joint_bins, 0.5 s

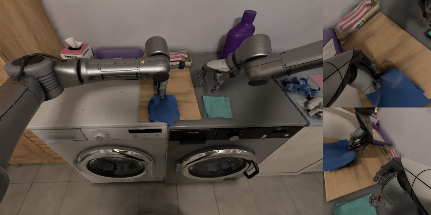R joints 102 68 -122 117 59 -18 49, 640 -197 103, 0 0 -100, 73 68 0, 39, tips 14 23 134, 25 78 135, 6 79 135, -11 79 132. L joints 75 32 -74 99 65 -85 82, 632 -2 53, -37 0 -93, -93 0 37, 0, tips 18 -46 132, 25 -62 135, 6 -62 135, -11 -58 131. Torso joints 705. Base. Head 0 49. Camera 135 -1 551, 66 0 -76, 0 -100 0

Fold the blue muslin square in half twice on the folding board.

128 128 128 128 128 128 128 96 128 128 128 128 128 128 128 128 128 128 128 128 132 117 128 91 132 138 104 0 128 128 128 128 128 128 128 128 128 128 128 128 128 128 128 128 128 128
